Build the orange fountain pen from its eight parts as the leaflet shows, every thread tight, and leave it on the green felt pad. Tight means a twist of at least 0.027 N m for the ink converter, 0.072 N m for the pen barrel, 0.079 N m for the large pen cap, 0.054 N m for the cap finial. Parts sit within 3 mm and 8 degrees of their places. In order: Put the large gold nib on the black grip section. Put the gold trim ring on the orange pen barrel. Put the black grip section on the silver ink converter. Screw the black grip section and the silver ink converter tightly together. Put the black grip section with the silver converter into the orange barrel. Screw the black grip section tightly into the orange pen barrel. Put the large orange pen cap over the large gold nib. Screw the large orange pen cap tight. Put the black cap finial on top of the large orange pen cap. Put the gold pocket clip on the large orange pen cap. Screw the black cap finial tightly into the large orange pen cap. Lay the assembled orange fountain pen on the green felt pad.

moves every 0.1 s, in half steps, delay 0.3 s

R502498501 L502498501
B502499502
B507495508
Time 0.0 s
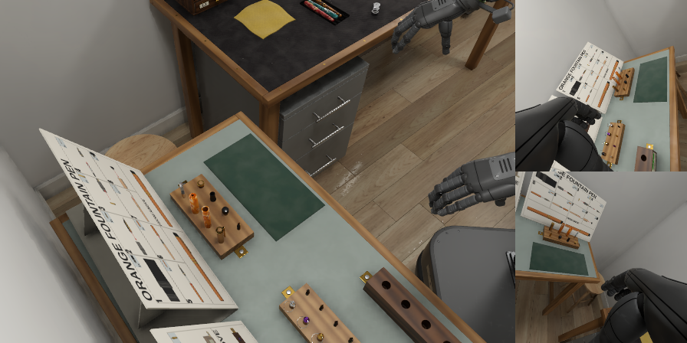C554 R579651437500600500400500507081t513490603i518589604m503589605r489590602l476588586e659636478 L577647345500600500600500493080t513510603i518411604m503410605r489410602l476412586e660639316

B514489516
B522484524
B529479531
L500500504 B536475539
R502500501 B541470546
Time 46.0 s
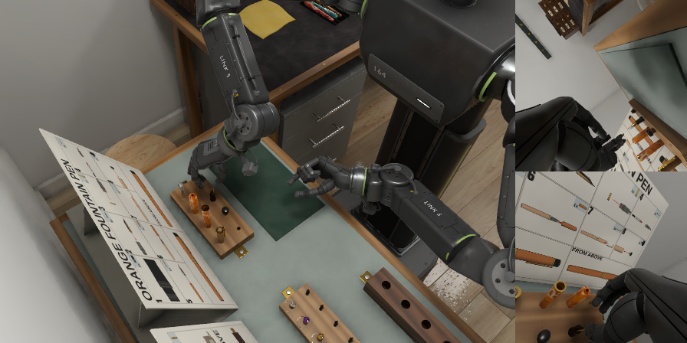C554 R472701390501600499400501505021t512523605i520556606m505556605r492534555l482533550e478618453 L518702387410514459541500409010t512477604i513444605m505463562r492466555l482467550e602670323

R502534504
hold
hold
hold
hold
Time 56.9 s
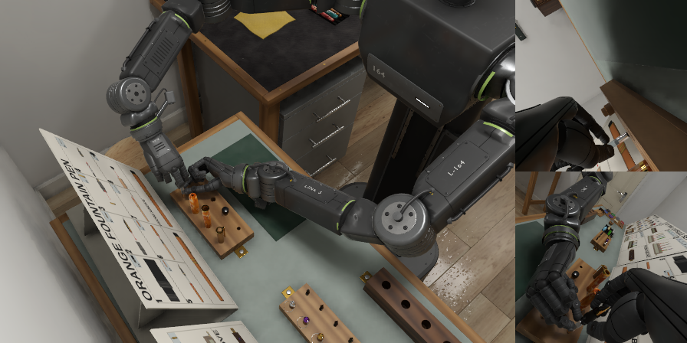C554 R454702393507600500558496419016t511525605i520553605m505552605r491535549l482535545e472644473 L458714395411524460541500409000t513468605i514453606m505463562r492466556l482467550e563675349

Rl500500501
R503498499l500500501
Rr500500502
Rl501500501
Rr500500502l501499501
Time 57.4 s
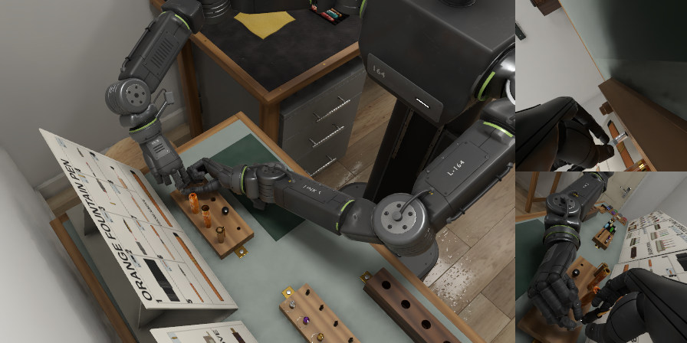C554 R454702393506600503558499419020t512523605i520555606m505555605r492534553l481534548e472643471 L458714394412524460541500409000t513468605i514453606m505463562r492466556l482467550e562675350

L501498498
hold
L499498497i500501499
hold
hold
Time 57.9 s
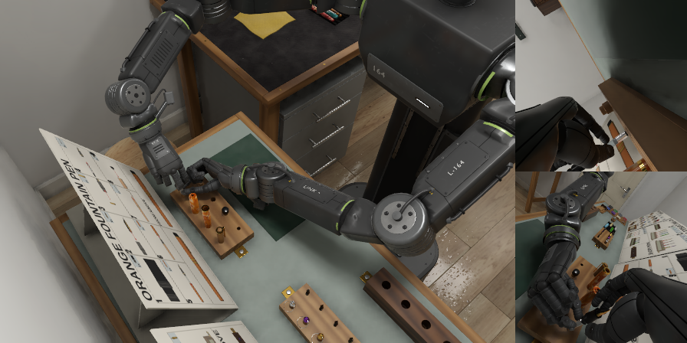C554 R454702393506600503558499419020t512523605i520555606m505555605r492534555l482533550e472643471 L457714394411524460541500409000t513468605i514453606m505463562r492466556l482467550e562675350

hold
R505498499501502503500t500503500i500496500m500498500
R505498499502502504500t500506500i500494500m500495500
R505496499502504504500i500494500 L500500500i500501500
Rt500505500i499495500m500495500
R504498500502504501500t501502499i499498499m500499499
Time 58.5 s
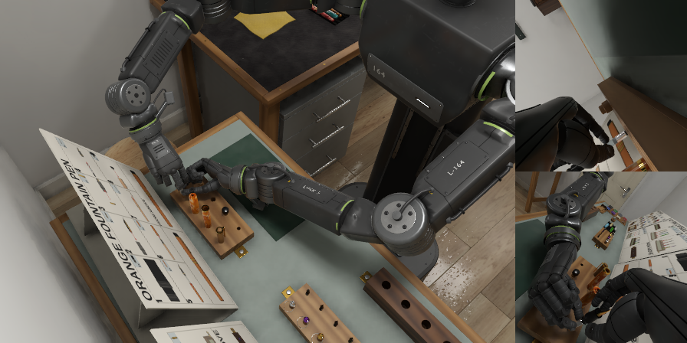C554 R454702393505600503558499419019t512523605i520555606m505555605r492534555l482533550e472643471 L457714394411524460541500409000t513469605i514453605m505463562r492466556l482467550e562675350

R504498500502512501500t501507498i499496499m500498499r500500499l500500499 L501498498
R503500499503548502500t501510496i499495498m500497498r500500497l500500498
R503498499504588505500t501506498i500497499m500499500l501500498e502466554 Lt500499500e499500502
R502498501504616505500i499496499m500498500l501500498 L501498498
R502498501503626506500t501506498i499495498r500500498l501500498 Li500501500
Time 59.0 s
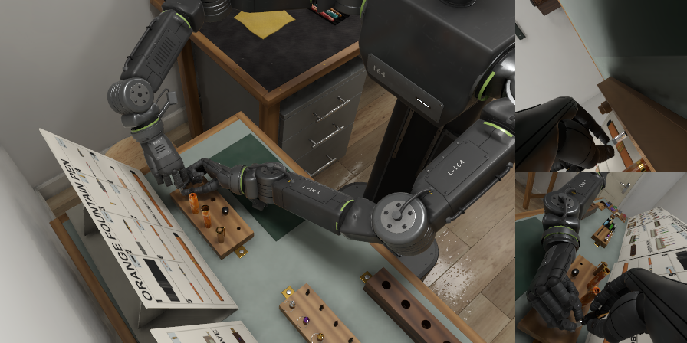C554 R454702393504600504555501417008t512529604i520549605m505549604r492534555l482533550e472642472 L457714394411524460541500409000t513469605i513453605m505463562r492466556l482467550e562675350

R504498500501626505500t501508498i499494498m500497499r500500498e506436522 Lt500498499
R506498497501624505500t501509498i499494498r500500498l500500498e503460506 L499500497
R506498497500626504500t501510497r500500498l500500498 Li500502500
R505496496501632505500m500497498r500500498
R502498497502640508500t502509497m500496498r500500498l500501498 Lt500499500i500503500
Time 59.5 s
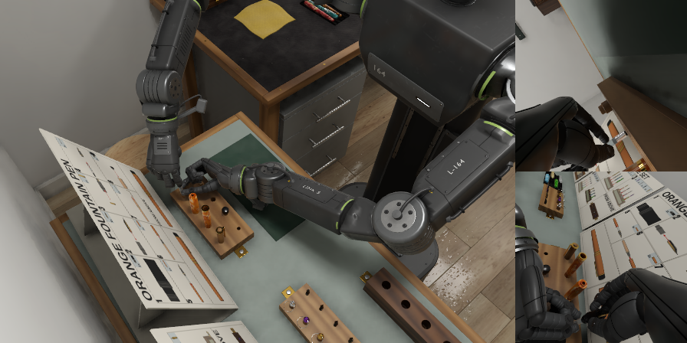C554 R454702393503600507490507401005t512530604i520548605m505548604r492534552l483533546e473633481 L457714394411524460541500409000t513468605i513452606m505463562r492466556l482467550e562675350

R500498496504646509500r500501498e499494417
R500498496504650509500e506480388 Li500504499
R501498498506650510500e519454361
R501496498507634508500t502505499i499497499m500497499e532442359
R500496500507596508500t500501500i500499500m500499500e531450389 Li500503498
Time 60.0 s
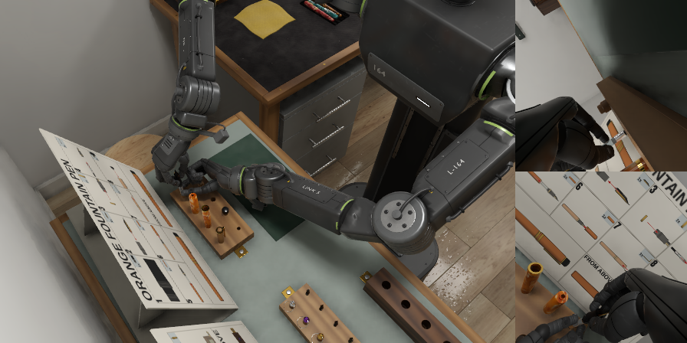C554 R455702393506600505417508445005t511531604i520548605m505549604r492534549l482534544e473630475 L457715394411524460541500409000t512469604i513452607m505463562r492466556l482467550e562675351

R500496500504540505500t500499500i500501500m500501500 L498498499t500497500
R501496503502468501500i500502500m500503500r500499500e504476509
R501498503498410496500t501499499i500503500m500503500e484504572 L500498500i500504498
R502498504496372495500t501499499i500504500m500504500e475536617 Lt501497499
R502498504494356494500t501496500i500506500m500504500r500500502l500500501 Li501505498
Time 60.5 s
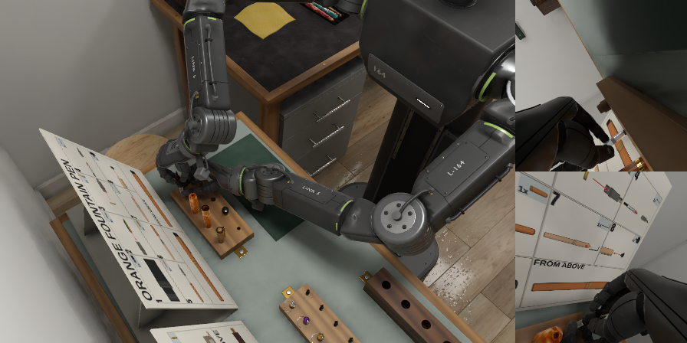C554 R455702392505600503402504518007t510529604i520548605m505548604r492535548l482534543e477622454 L457715393411524460541500409000t512469605i513452606m505463562r492466556l482467550e562675351

R501498503493350496500t501495500i500505500r500501504l500499503 L500500500
R501498503493352496500t501496501m500502501r500500504 Lt500496498
R502496501491360495500m500502501r500499503l500499505
R501494498490370497500r500499503l500500503e497540542 Li500502499
R498494496489374496500e494572527 L501498498t501491497i501506498m500500499r500500499
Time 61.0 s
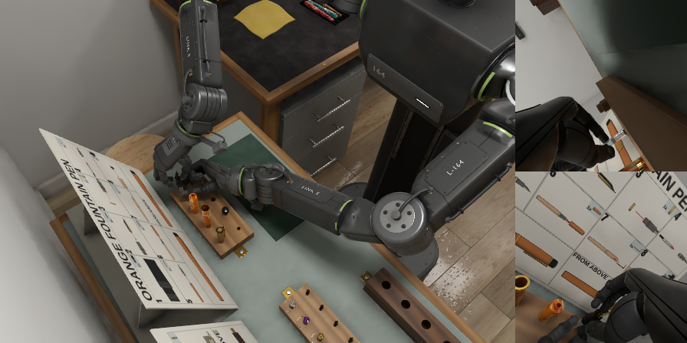C554 R455702393506600505416508447016t512525604i520554605m505554604r492534550l482533544e473625472 L456715394412524460541500409000t513470605i514453605m505463562r492466556l482467550e562675350

R497496498489374496500l500500501 Lt502483495i502513495m500500497r500500498l501500498
R498496499490366494500t500506500i500495500m500495500r500501502l500500501 Lt503475489i504522489
R500496500489360491500 L501500498t504473487i506526486m500500497r500500497
R505496499489378491500t500506500i500495500m500495500 Lt503476489i505523488m500500497l501500498
R508496498491420492500t500502500i499499500m500499500 L501500498t503480491i504521490r500500498
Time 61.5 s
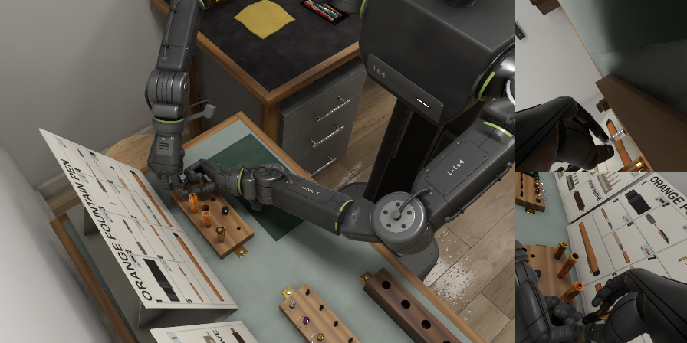C554 R455702393504600507489507401020t512523605i520555605m505556605r492533554l482533549e473634481 L456715393411524460541500409000t513468604i513452605m505463561r492466555l482467550e562675351

Rt501505498i499498499m500498499r500500499 Lt503482492i504518492m500500497r500500498l500500498
R505498499498490499500t501510496i499496498m500496498r500500497l501500498 Lt502484493i503516493r500500498l500500498
R503498499502524501500t501512496i499495499m500495498 L500498500t502485494i503515494m500500498r500500498
R501498498502568504500 Lt502485494i503514494m500500498r500500498l500500498
R500498500506606506500i499496499r500500498l501500498e499458562 Lm500500498r500499498
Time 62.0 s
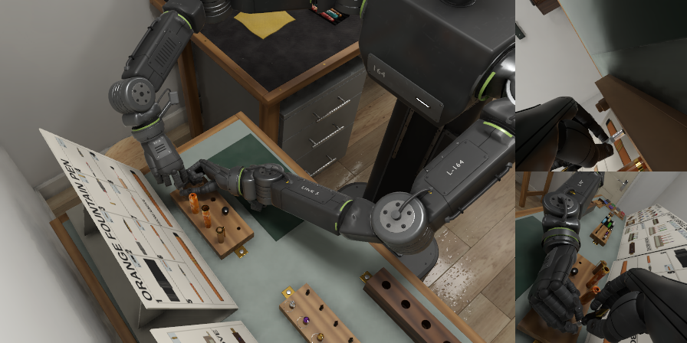C554 R454702393504600504555501417010t512528605i520550605m505551605r492534556l482533550e472644473 L456715393411524460541500409000t512467604i513453605m505463557r492466552l483467547e562675351

R503498499506626506500t501510497i499495498r500500498 Lm500500498l500499498
R505498499502632504500r500500498l500500498 Lm500499498r500499499
R506498497501630503500r500500498l500500498
R506498497500630504500r499500498e501468498 Lt502484494i501515493r500499499l500499499
R505498496501634505500 L499500497
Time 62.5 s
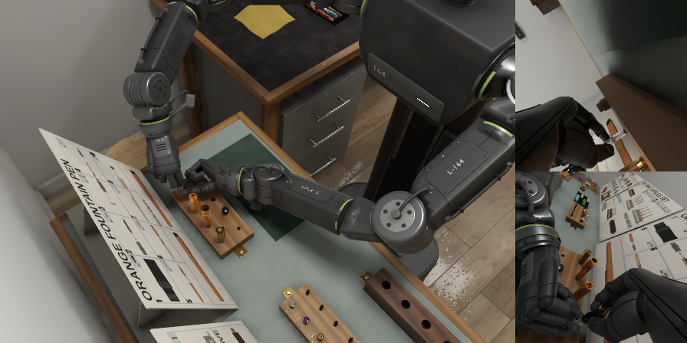C554 R454702393503600506515506401006t513530604i519549605m505548604r492534552l483533547e472639480 L456714394411524460541500409000t513468604i516453605m505463554r492466549l482467544e562675351

R502498497502640508500m500496499r500500498l500501499
R500498496504646509500e498492423 Lt501483493i499516493r499499499
R500498496504648509500e503478394 L501502498t502481492i499517492
R502498497507648508500t503509497m499495498r500501499l500501499e514450366
R501498498507642508500t502507498i500497499m500496498e529436353
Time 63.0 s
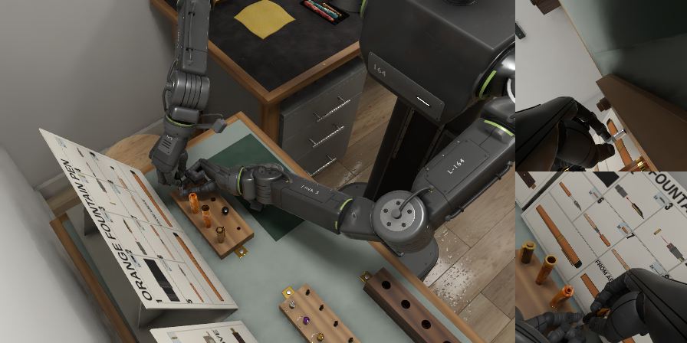C554 R455702393506600506433508426005t511531604i519548605m505550605r492534549l482533545e473632480 L456714393411524460541500409000t514468604i518453605m505462553r492465547l482465543e562675351

R500496500507608508500t501502500i500499500m500499500e531442377
R502496501505562507500t500499500i500501500m501501500r500499501l500499501
R501496503502490504500t500499500i500502500m500502500e509472489 Lt504482493i501516493
R501500503499426497500t500499500i500503500m500503500 L500500500
R503500502497380494500t500498500i500503500m500503500e479518601
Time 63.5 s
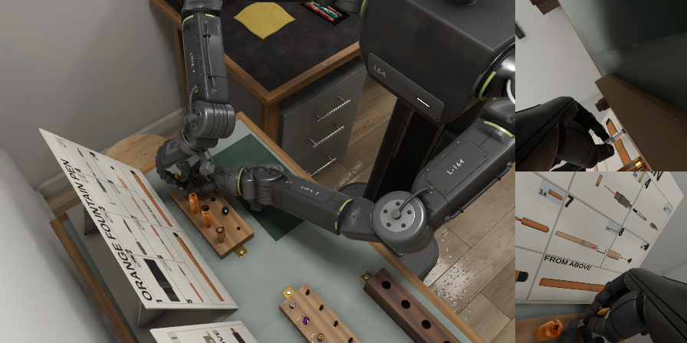C554 R455702392506600503401506509006t511530604i520548605m505549605r492535548l482534543e475624458 L456715393411524460541501409000t513468604i515453605m505462553r491464547l482465542e562676351

R503498502494360494500t500496499i500504500m500504500e476546627 L500500500t504484494
R503498502494352494500i500502500
R501498503493350496500t500498500 Lt503485494i500515493
R501498503493356496500t501498500i500501500r500500502l500500501 Lt504486495
R500496500490366497500t501498501i500502501l500500503 Li500514494
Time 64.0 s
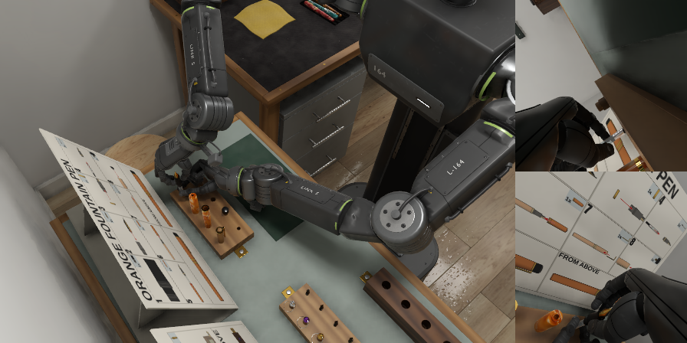C554 R455702392506600505405507470013t511527604i520552605m506553605r492534549l482533544e474623466 L456715393411524460541500409000t513467604i516452605m505462553r491464547l482465542e562675351

R497494498489374496500r500501504e497558530
R495494497489374496500r500500503e494588515 L499498497t504485494
R497496498490370494500t501500500i500501500r500500503l500500501
R500496500489362491500t501500500r500500503l501500503
R504496498489368491500 L501498498
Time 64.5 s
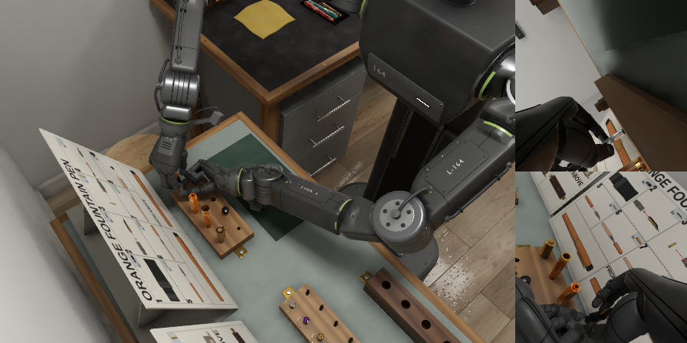C554 R455702393504600507468508406019t512524604i520555605m505555605r492534551l482533547e473629480 L456715393411524460541500409000t513468604i514453605m505462553r491464547l482465542e562676351

R506496497491404492500
Lt504484494i503515494
R505498499497478498500
R503498502498492499500
Lt504486494
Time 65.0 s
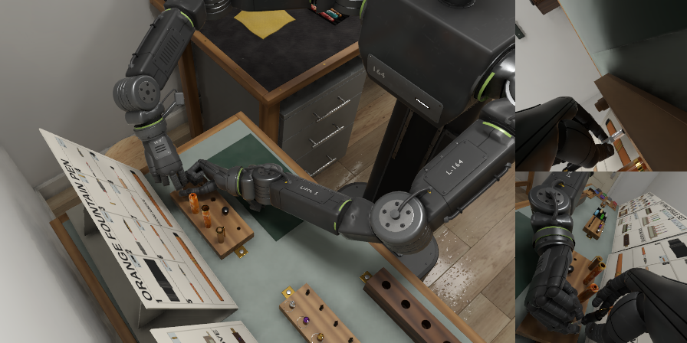C554 R454702393503600505550503413019t513523604i520556605m505555605r492534555l483533550e472644474 L455715393412524460541500409000t513467604i514453605m505462553r491464547l482465542e562676351

hold
Lt503487495i499514494
L499502497t502491497i499510496
R503498499 Lt501498499i501502499
Lt501500500i503499500
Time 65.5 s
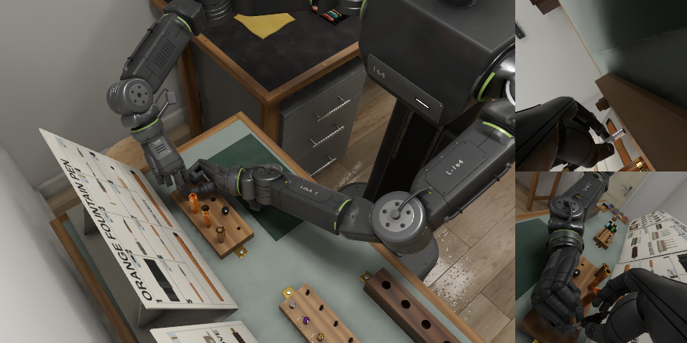C554 R455702393504600504558501419020t513523604i520556605m505555605r492534556l483533550e472645472 L455715393411524460541500409000t514467604i517453605m505462553r491464547l482465542e562676351

L501498498t501501500i502498500
Lt500503500i501497500
Lt499506500i499496500m500501504r500501504l500501501
Li498497500m500502506r500501503l500501504
Li498498501m500501507r500502506
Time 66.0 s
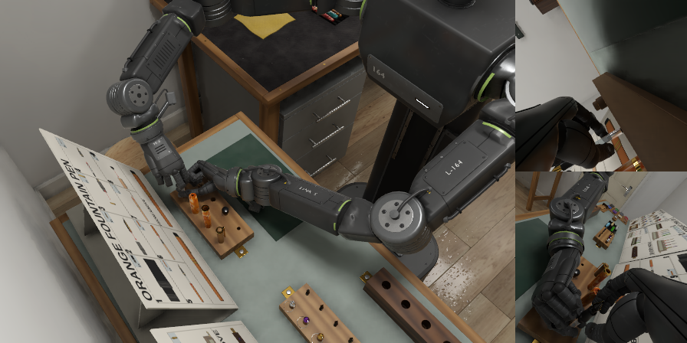C554 R454702392504600504558501419020t513523604i520556605m505555605r492534556l483533550e472645472 L455715393412524460541500409000t514467604i516452605m505462553r491464547l482465542e562676351

Li498499501m500500505r500500503l501501505
Lm500500504r500500503
Li499500500r500500502l501501503
hold
L506498501r500500502
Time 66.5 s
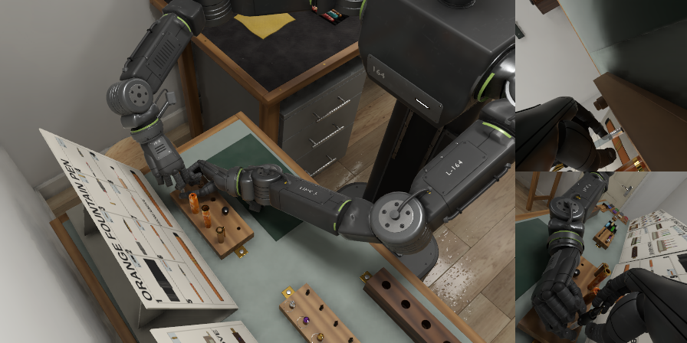C554 R454702392504600504558501419020t513523604i520556605m505555605r492534556l483533550e472645472 L455715393412524460541500409005t513473604i514447606m505464560r491466552l482467547e562676351

L518496505r500500501
L527494509
L534492513
L533492512t499498501i500505500
L521494507t499497501i500506500
L510496503t500496500
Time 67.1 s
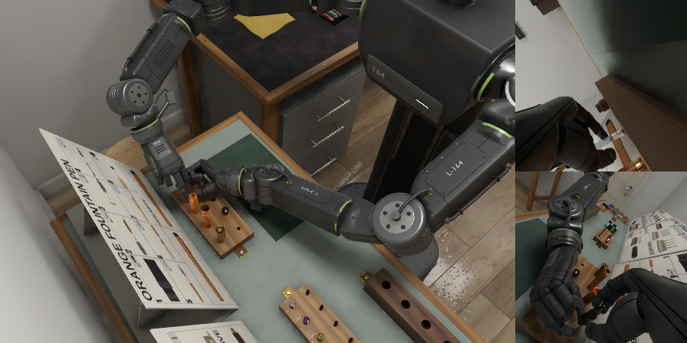C554 R454702392504600504558501419020t513523604i520556605m505555605r492534556l483533550e472645472 L457715394411524460541500409005t513473604i513447606m505464562r491466555l482468550e562676350

Lt501494498i501507498
Lt500497500i500501500
Lt500499500i500499500
hold
hold
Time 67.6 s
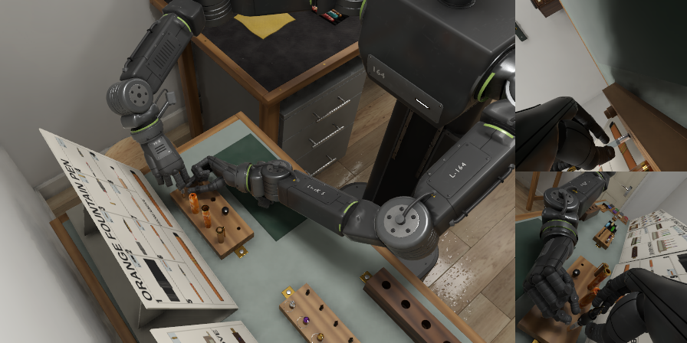C554 R454702393504600504558501419020t513523604i520556605m505555605r492534556l483533550e472645472 L460714395412524460541500409000t513469604i514454605m505464562r491466555l482468550e563675348

L496502495
L488504493
L486504492
hold
R502500501
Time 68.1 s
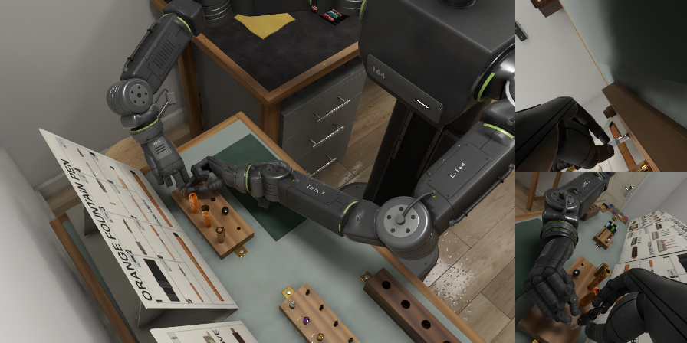C554 R455702392504600504558501419020t513523604i520556605m505555605r492534556l483533550e472645472 L460714395412524460541500409000t513468604i514453605m505464562r491466555l482468550e563675348

R500500500498500499500 L499498497
R499502502 L498498496
R499502502499500497500
L498500496
hold
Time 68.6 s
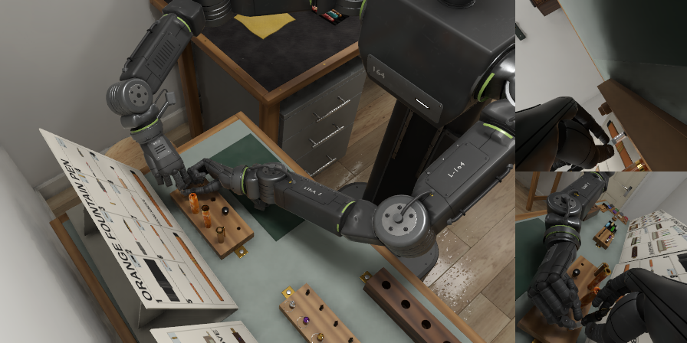C554 R454702393504600503558500419020t513523604i520556605m505555605r492534556l483533550e472645472 L458715394411524460541500409000t513468604i514453605m505464562r491466555l482468550e563676350

hold
hold
hold
hold
hold
hold
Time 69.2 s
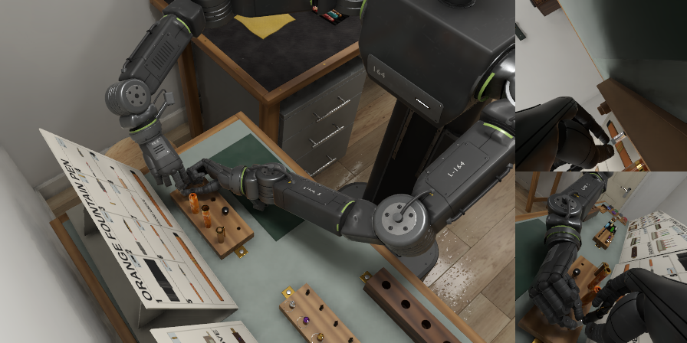C554 R454702393505600503558499419020t513523604i520556605m505555605r492534556l483533550e473646471 L457715394411524460541500409000t513468604i514453605m505464562r491466555l482468550e563676350

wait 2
R505496499502502501500t500505500i500495500m500496500
Li500501500
R506494497502504504500i500495500m500496500e499488497 L499498497
R505496499501504503500t500504500i500495500m500495500 Li500502500
R504498498501504503500t500502500i500498500m500499500
R503500499502512501500t500507498i500496499m500497499r500500498l500500499
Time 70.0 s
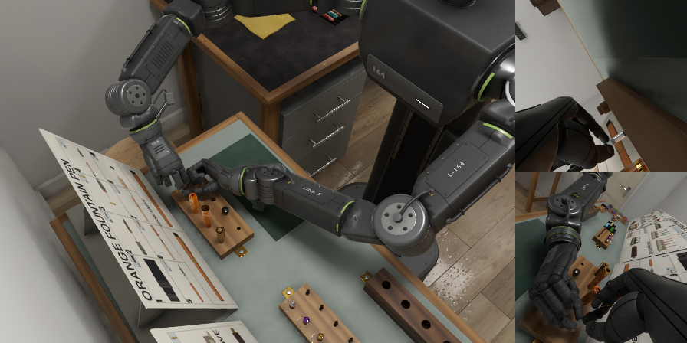C554 R454702393505600504558500418013t513526604i520552606m505552605r492534556l483533550e473646472 L457715394411524460541500409000t513468604i513452606m505464562r491466555l482468550e563676350

R503498499503548502500t501511496i499495498m500496498l500500498
R503498499505588503500t501511496r500500497 Li500503499
R502498501506616506500t501510497i499494498m499495498l500500498e500452564
R503498499503626506500r499500498l500500498
R503498499501628505500r499500498
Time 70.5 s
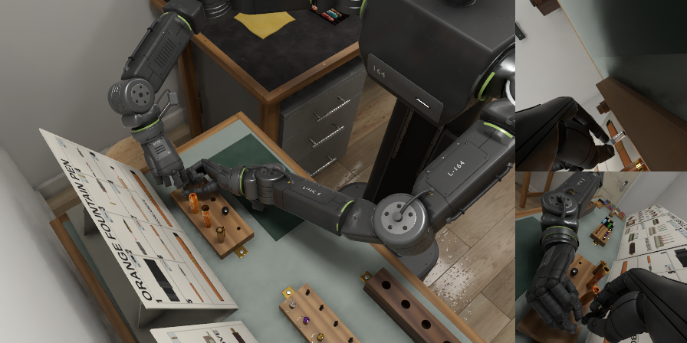C554 R454702392504600505551502414006t513530604i520549605m506549605r492534554l483533549e472644473 L457715394411524460541500409000t513469604i513452606m505464562r491466555l482468550e563676350

R505498499502628504500i498493498m500497499r500500498l500500498e502458508 L500500496
R506498497501630505500 Lt499499500i500504498
R504498498503636506500t501510496r500500498l500500498
R502496497504642509500
R499498497504646509500t501509497i498492497r500500498l500501498e499490412 Li501505499
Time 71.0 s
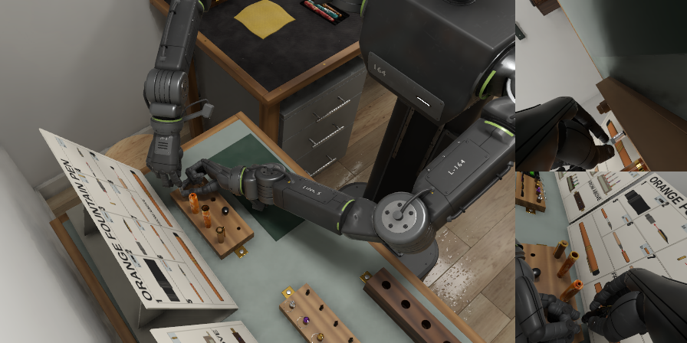C554 R454702393505600506473507404004t513531604i520549605m505547604r492534551l482533546e473634482 L457715394411524460541500409000t513469604i513452606m505464562r491466555l482468550e563676351

R500498496506648510500e507468382 L501498498t500498500
R501498498508650509500e519442357
R501496498508632509500t501506498i499496498m500498499e530434358
R500496500507592508500t501501499i501500500m500501500r500500501l500499501e529446392 L499500497i500505498
R500496500504532505500t501500499i500502500
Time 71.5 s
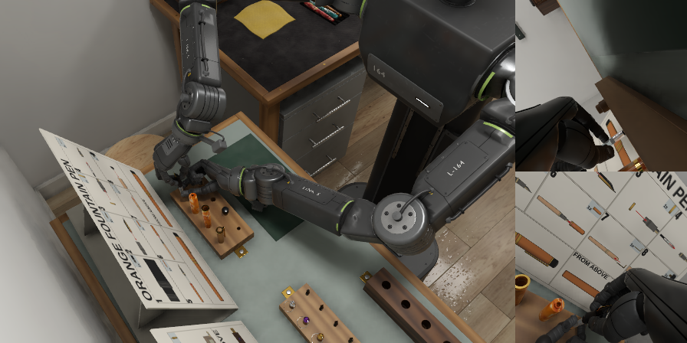C554 R455702393507600504407508464004t512531604i520548605m505547604r492534549l482534544e473631471 L457715393411524460541500409000t512469605i513452606m505464562r491466555l482468550e563676350

R499496502500462500500t501500500i500503501m500502501e503476515
R499498502498404496500t501499500i500503500m500503500e486498573 Lt500497499
R502498501494370494500t501499500i500503500m500503500e480522613 Li501506498
R503498502494356494500t501496500i500506500m500505500r500500502l500500501e480546629 L501498498
R503498502491350495500t501495500i500505500m500505501r500500503l500500503
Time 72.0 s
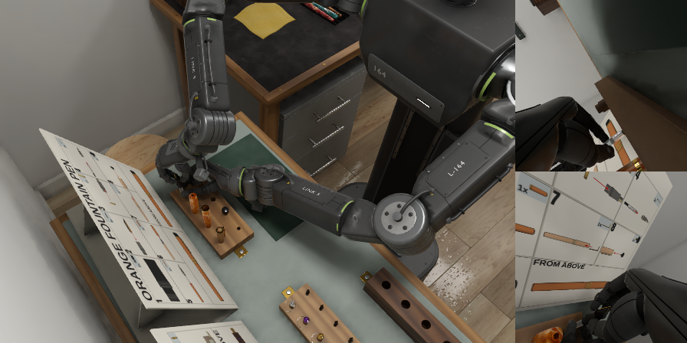C554 R454702392505600504401505514008t511528604i520550605m505548604r492534549l482533544e476622455 L456715393411524460541500409000t512469605i513452605m505464562r491466555l482468550e563676351

R501498503491352495500i500503500l501499503 Li501506498
R501496503491360495500t500498501 Lt501496498
R498496499490370497500r500500502l501499502
R498494496489372496500t500501500e495562520
R498496496487370495500t500502500i500498500m501499500r500500503l500500502 L499500497t500497499i500504499
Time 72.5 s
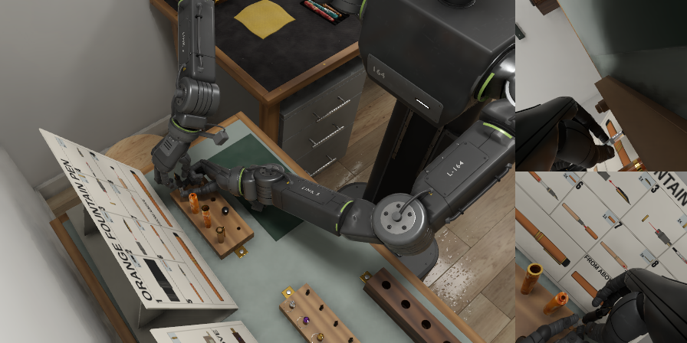C554 R455702393506600506430509430020t513523604i520556605m505554605r492534552l482533547e473627476 L456715393412524460541500409000t512469605i513453605m505464562r491466555l482468550e562676350

R499496497488362493500t500506500i500494500m501495500 Lt501492498i501507498m500500499
R503496499487358490500l500501501 L501498498t501486495i502513495m500500498r500500498l500500498
R505496499489384491500t500505500i500494500m500495500 Lt502482493i503518492m500500497
Rt500502499i500498499m500499499 Lt502485494i503517492r500500498l501500498
Rt500505498i499497499m499498499r500500499l500500499 L501498498t501487495i502515493m500500497r500500498l501500498
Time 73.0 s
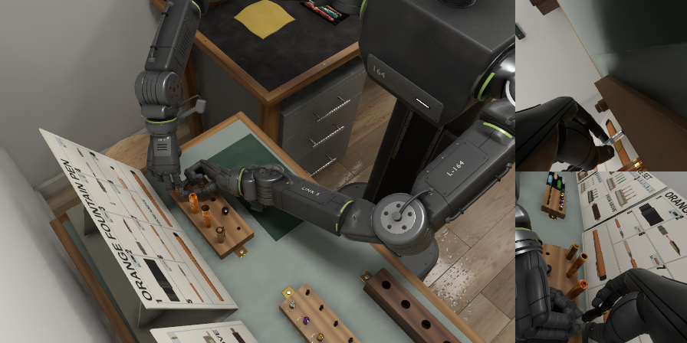C554 R454702393503600507510507401017t513524605i520554606m506554605r492533555l482532549e472637480 L456715393411524460541500409000t513469604i513452605m505464562r491466555l482468550e562676351

R504498500498494499500t501510496i499496498m499497498r500500497l500500498 Lt501488496i499515494r500500498
R503498499502532501500t500507498i499497499m500498499e500486521 Lt501486495i498517493m500500497r500500498l500500498
R503498499505578503500i500496499m500497499l501500498 Lt502483493i502519491r500500498l500500498
R503498499506612506500r500500498l501500498 L501500498t502484494i500517492m500500497r500500498
R503498499506630506500t501506498r500500498 Lt502487495i500514494r500500498l500499498
